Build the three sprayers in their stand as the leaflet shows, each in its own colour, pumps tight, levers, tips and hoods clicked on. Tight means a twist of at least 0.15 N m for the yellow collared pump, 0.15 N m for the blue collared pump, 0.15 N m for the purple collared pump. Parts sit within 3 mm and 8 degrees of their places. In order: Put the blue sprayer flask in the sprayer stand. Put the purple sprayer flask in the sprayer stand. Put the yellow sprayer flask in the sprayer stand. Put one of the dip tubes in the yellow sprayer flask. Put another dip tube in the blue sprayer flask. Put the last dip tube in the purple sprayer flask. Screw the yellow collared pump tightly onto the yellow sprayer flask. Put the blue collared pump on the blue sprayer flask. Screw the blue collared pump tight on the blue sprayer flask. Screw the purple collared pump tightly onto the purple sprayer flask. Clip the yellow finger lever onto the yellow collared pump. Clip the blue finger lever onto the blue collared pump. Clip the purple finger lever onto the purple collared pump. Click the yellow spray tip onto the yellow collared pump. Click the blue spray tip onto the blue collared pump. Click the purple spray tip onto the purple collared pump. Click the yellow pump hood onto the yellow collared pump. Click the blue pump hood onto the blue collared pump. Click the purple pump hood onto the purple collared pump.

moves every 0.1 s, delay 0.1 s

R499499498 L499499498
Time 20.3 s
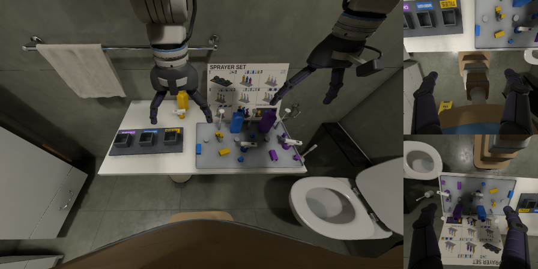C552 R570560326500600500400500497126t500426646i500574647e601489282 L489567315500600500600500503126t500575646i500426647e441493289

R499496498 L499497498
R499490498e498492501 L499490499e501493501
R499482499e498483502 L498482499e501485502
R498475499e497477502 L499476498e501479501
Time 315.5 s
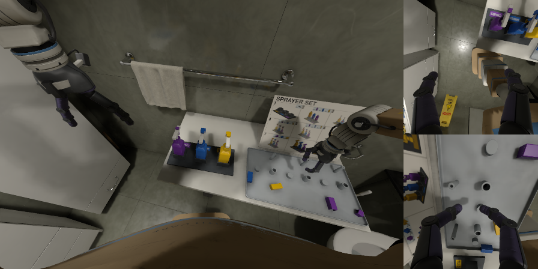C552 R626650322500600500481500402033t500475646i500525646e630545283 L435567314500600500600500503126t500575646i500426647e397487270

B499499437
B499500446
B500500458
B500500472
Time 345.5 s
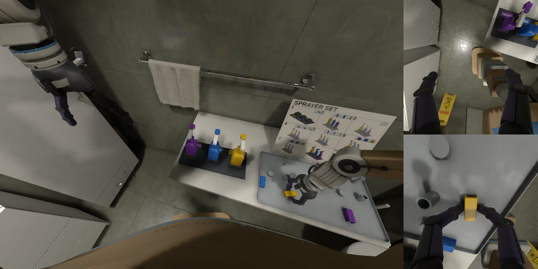C552 R605667293500600500504500400022t500480646i500519647e634555272 L435567314500600500600500503126t500575646i500426647e398487273

Rt500501499i500498499
Rt500507497i500490496
Rt500513494i500481491
Rt500517493i500476489
hold
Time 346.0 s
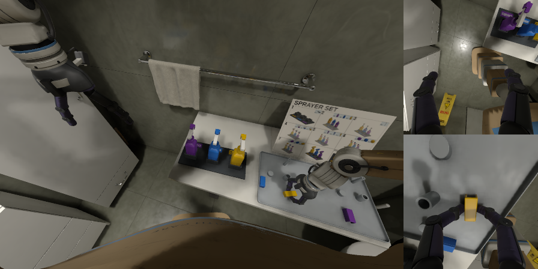C552 R605667293500600500504500400017t500482645i500517646e634555272 L435567314500600500600500503126t500575646i500426647e398487273

hold
R499487499
R499476499
R499470499
R500470499
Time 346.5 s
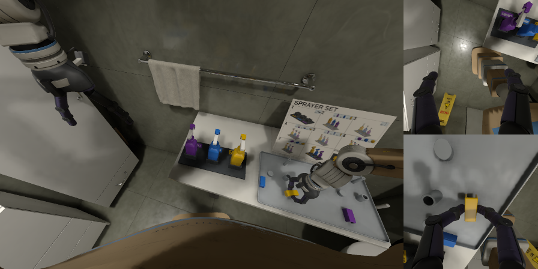C552 R605662293500600500504500400017t500483645i500516646e636552270 L435567314500600500600500503126t500575646i500426647e398487273

R499479499
hold
R499498499
hold
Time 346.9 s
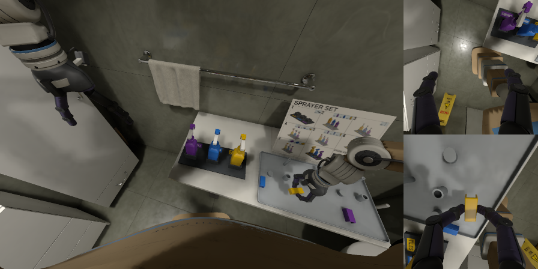C552 R605654293500600500504500400017t500483645i500516646e638549268 L436567314500600500600500503126t500575646i500426647e398487274

R498497500
R492492504500496499500
R483485508500491498500
R473477515499485497500
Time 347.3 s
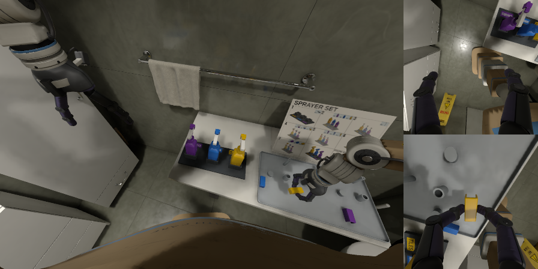C552 R604653294500600500506500400017t500483645i500516646e637549269 L435567314500600500600500503126t500575646i500426647e398487273

R466472519498480496500e476488542
R459466524497476495500
R457463525497475495500
R456463524496474496500e452471546 Le501500501
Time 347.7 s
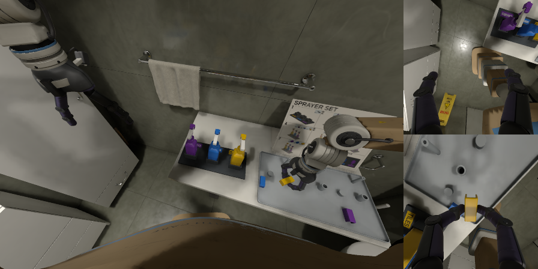C552 R590642302506600499534497406017t500483645i500516646e627544285 L435567314500600500600500503126t500575646i500426647e398487273

R456462524496474496500e446460541
R456462525495475495500e440455534
R456462526495475496500e438461525
R456463526495474496500e441466516
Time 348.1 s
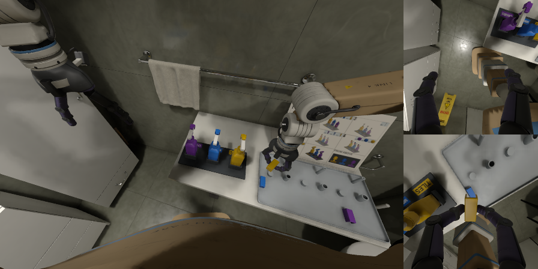C552 R572627313513599497566489425017t500483645i500516646e606529302 L436567314500600500600500503126t500575646i500426647e399487273

R456465525494474497500e440467509
R458474524494476497500
R461482523494477497500
R470493517495482498500
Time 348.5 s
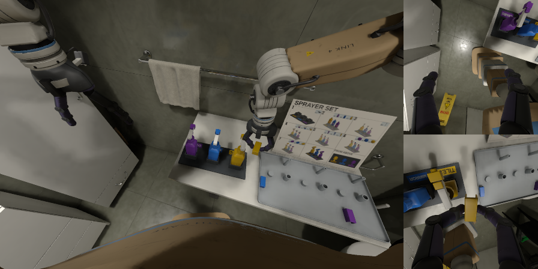C552 R554613324520598495587480456017t500483645i500516646e581516306 L436567314500600500600500503126t500575646i500426647e399487273

R479498512497487499500
R490500505499494500500
hold
hold
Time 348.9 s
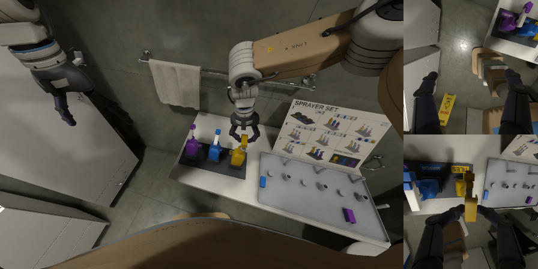C552 R545611330524597493594475475017t500483645i500516646e567516307 L436567314500600500600500503126t500575646i500426647e399487273

hold
hold
hold
hold
R502499498
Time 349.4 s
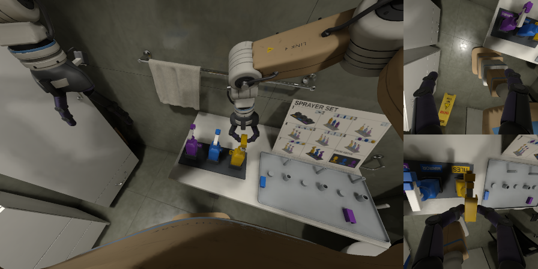C552 R545611330523597493594476475017t500483645i500516646e567516307 L436567314500600500600500503126t500575646i500426647e399487273

R503499498
R503499499
hold
hold
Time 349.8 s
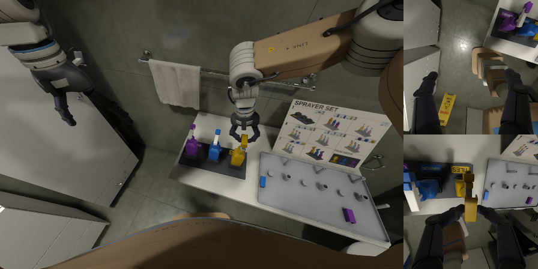C552 R545611330523597493594476475017t500483645i500516646e567516307 L436567314500600500600500503126t500575646i500426647e399487273

hold
R501499498
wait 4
R500505500501497500500
R499511501502496499500
R499512500501497499500
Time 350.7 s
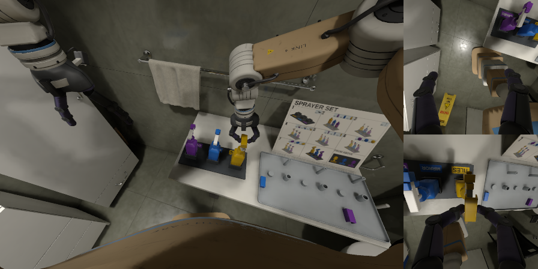C552 R545613330524597495594476477017t500483645i500516646e567517307 L436567314500600500600500503126t500575646i500426647e399487273

R500509499
R501507498
R502504499
R503501499
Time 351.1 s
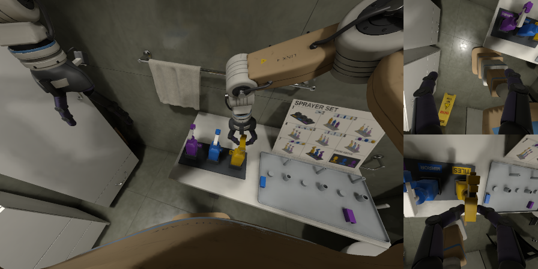C552 R545617331525597495594475478017t500483645i500516646e565520308 L436567314500600500600500503126t500575646i500426647e399487273

R504500498
R505499497
R505499497501500501500
R505500498502500507500
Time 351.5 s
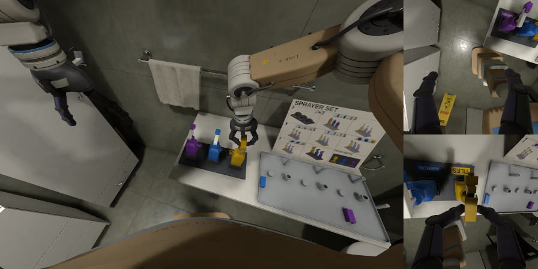C552 R546618330525597496594475478017t500483645i500516646e567520308 L436567314500600500600500503126t500575646i500426647e399487273

R505501498503500513500
R505502498503500516500
R505502499504500516500
R502502499502500510500
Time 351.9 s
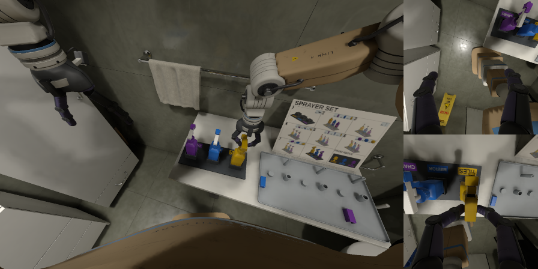C552 R547619330507600500597493477017t500483645i500516646e580520308 L436567314500600500600500503126t500575646i500426647e399487273

R500502499
hold
R499499499
hold
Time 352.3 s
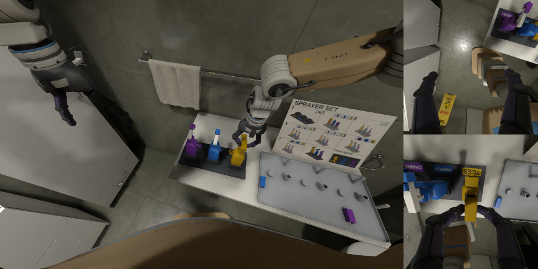C552 R547620330501600501597499477017t500483645i500516646e587521307 L436567314500600500600500503126t500575646i500426647e399487273

hold
R501502500
R501505501500500501500
R501507500
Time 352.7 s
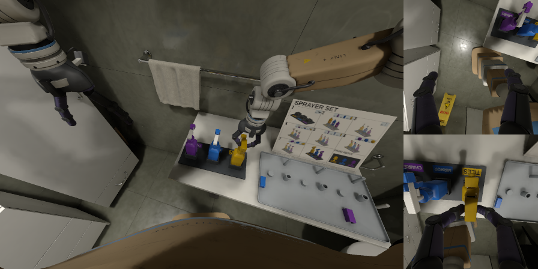C552 R547621331501600501597499477017t500483645i500516646e587521307 L436567314500600500600500503126t500575646i500426647e399487273

R501507500
R501505499
hold
R501501499
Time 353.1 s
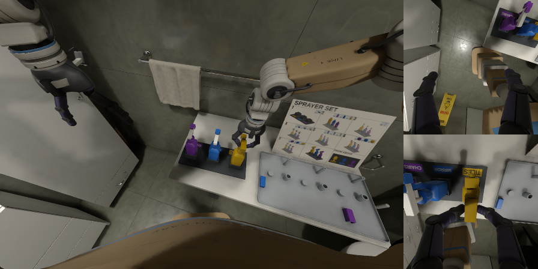C552 R547622331500600501597500477017t500483645i500516646e587523308 L436567314500600500600500503126t500575646i500426647e399487273

R501496498
R501492498
R501490498
R500492498
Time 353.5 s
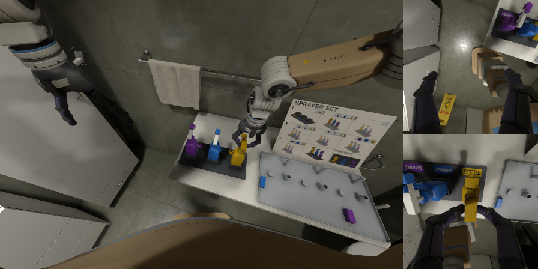C552 R547620331500600501597500477017t500483645i500516646e587522307 L436567314500600500600500503126t500575646i500426647e399487273

hold
hold
hold
hold
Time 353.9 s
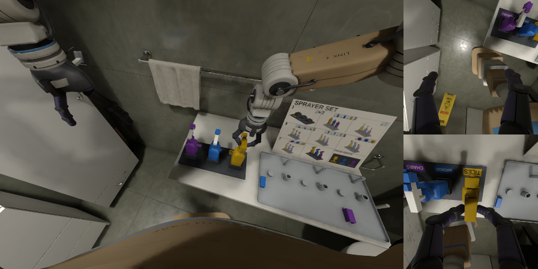C552 R547619331500600501597500477017t500483645i500516646e587521307 L436567314500600500600500503126t500575646i500426647e399487273

hold
hold
R500498498
hold
R500498499
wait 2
R501501498500502500500t500518492i500473487
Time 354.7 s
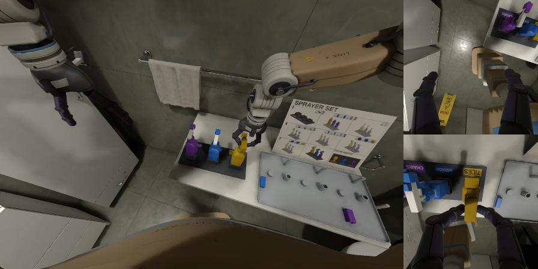C552 R547619331500600501597500477017t500483645i500516646e587521307 L436567314500600500600500503126t500575646i500426647e399487273

R502504497500503500500t500520491i500471485
R502505498i500470485
R501504499t500515494i500477490
Rt500505498i500492497
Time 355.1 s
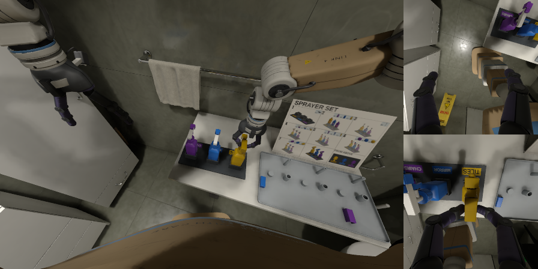C552 R547621330500600501597500475017t500483645i500516646e587522307 L436567314500600500600500503126t500575646i500426647e399487273

Rt500499500i500501500
Rt500497500i500503500
Rt500496500i500504500
hold
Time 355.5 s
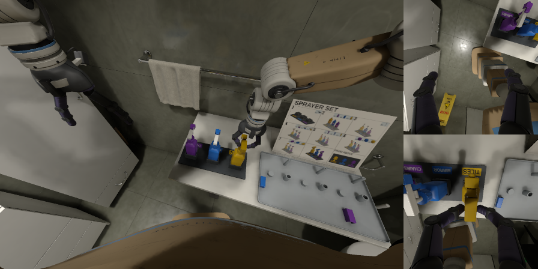C552 R547622331500600501597500475022t500480646i500519646e587522307 L436567314500600500600500503126t500575646i500426647e399487273

hold
Rt500499500i500502500
R500497498t500499500i500502500
R500488498t500499500
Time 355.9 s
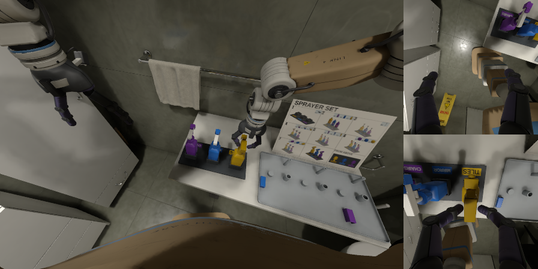C552 R547622330500600501597500475027t500478646i500522646e587522307 L436567314500600500600500503126t500575646i500426647e399487273

R502479498t500499500
R508476494500501500500
R515479487500502500500t500498500i500502500e515484491
R524488480500504500500
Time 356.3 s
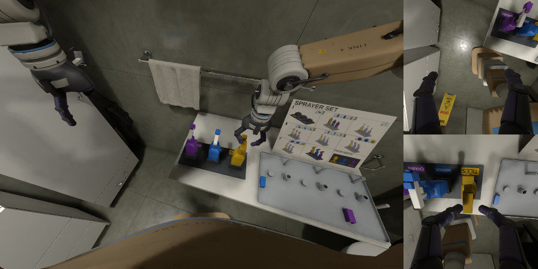C552 R549614329500600501597500474030t500476646i500523646e590518305 L436567314500600500600500503126t500575646i500426647e399487273

R531499476499504500500
R529516477499503500500
R523531482499503500500
R520544484499503500500
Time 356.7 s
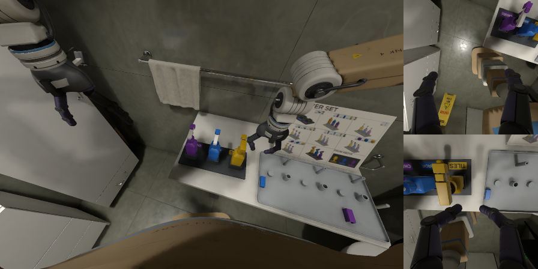C552 R560617320500600501595500469033t500475646i500525646e601517301 L436567314500600500600500503126t500575646i500426647e398487273

R519550484500502500500e516543501
R519553484501502500500e520550497
R520554483501503500500e516549494 Le501501502
R518550485e512540493
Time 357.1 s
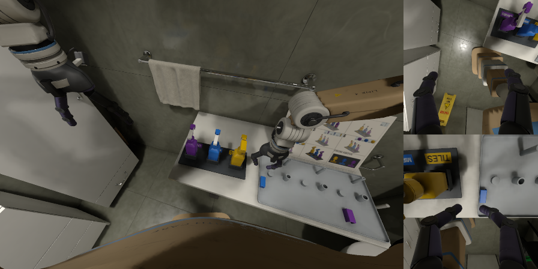C552 R569639314500600500594500466033t500475646i500525646e609534301 L436567314500600500600500503126t500575646i500426647e399487273

R516544487501502500500e511538490
R512533490e509531490
R508522492501501500500e505517494
R504510496e501507498
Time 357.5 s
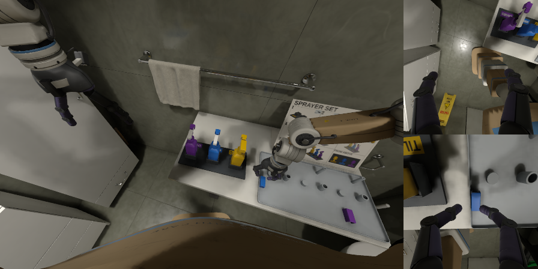C552 R575656309500600500593500463033t500475646i500525646e613550297 L436567314500600500600500503126t500575646i500426647e398487273

hold
hold
R499498499
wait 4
R499499499
hold
R499499499
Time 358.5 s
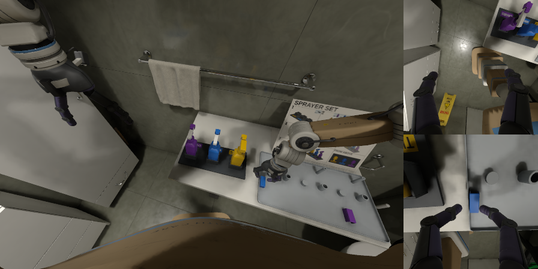C552 R575658309500600501593500463033t500475646i500525646e614551296 L436567314500600500600500503126t500575646i500426647e399487273

hold
hold
R503505495499498500500
R506512492499496500500
R505516494499496500500
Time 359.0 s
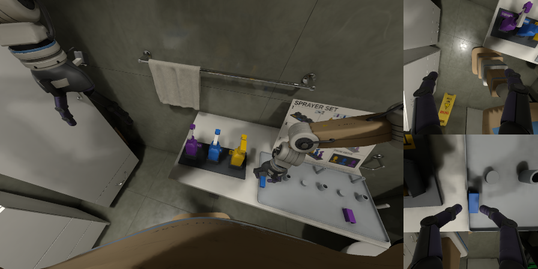C552 R576660308500600500594500465033t500475646i500525646e614552296 L436567314500600500600500503126t500575646i500426647e399487273

R502516497
R500510498
R500502499
hold
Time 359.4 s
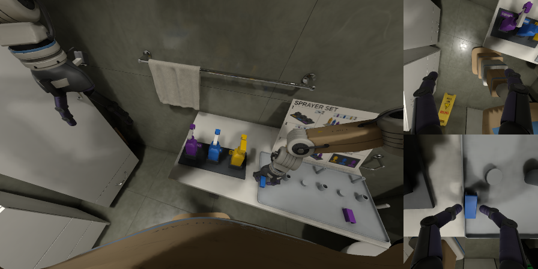C552 R577666307500600499595499467033t500475646i500525646e613556296 L436567314500600500600500503126t500575646i500426647e398487273

R500499499t500504500i500496500
hold
Rt500504500i500496500
Rt500504500i500496500
Rt500504500i500496500
